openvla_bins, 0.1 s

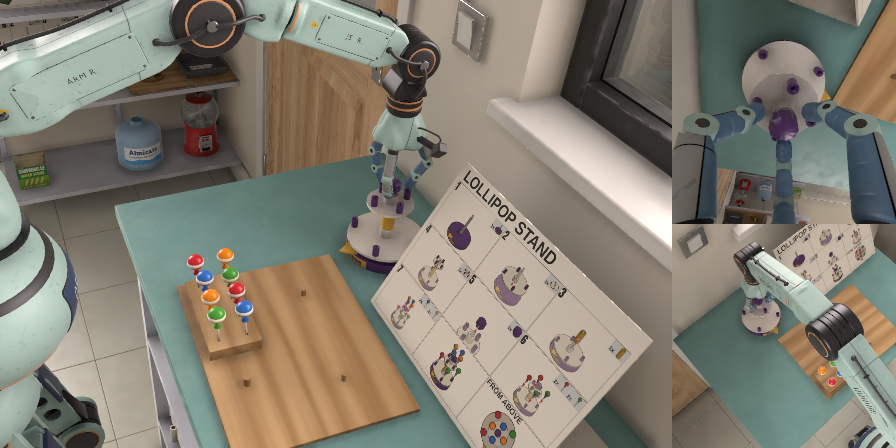R 104 -74 1333, -6 79 61, -98 6 -18, 42, tips 0 -29 146, 25 14 147, -25 14 147. Base. Camera 911, 6 -79 -61

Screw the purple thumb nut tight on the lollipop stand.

128 128 128 128 128 128 75 128 128 128 128 128 128 128 128 128 128 128 128
